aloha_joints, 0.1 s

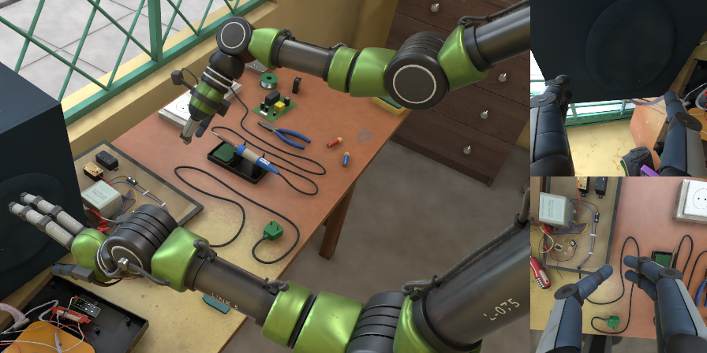R joints -6 37 48 41 -76 70, 733 -89 179, 32 2 -95, 19 -98 4, 15, tips 0 -17 145, 12 15 147, -12 15 147. L joints 7 9 84 -1 -57 0, 715 305 228, 96 13 -24, -24 -2 -97, 126, tips 0 75 145, 12 -74 147, -12 -74 147. Torso joints 754. Camera 188 585 917, 33 -63 -70, -83 -55 10
[0.130, 0.151, 1.475, -0.009, -0.996, 0.000, 1.00, 0.000, 0.075, 0.145, 0.012, -0.074, 0.147, -0.012, -0.074, 0.147, -0.096, 0.647, 0.845, 0.709, -1.322, 1.227, 0.12, 0.000, -0.017, 0.145, 0.012, 0.015, 0.147, -0.012, 0.015, 0.147, 0.754]

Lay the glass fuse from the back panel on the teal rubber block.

[0.142, 0.128, 1.466, -0.008, -0.892, 0.002, 1.00, 0.000, 0.075, 0.145, 0.012, -0.074, 0.147, -0.012, -0.074, 0.147, -0.127, 0.620, 0.874, 0.709, -1.203, 1.322, 0.12, 0.000, -0.017, 0.145, 0.012, 0.016, 0.147, -0.012, 0.016, 0.147, 0.754]
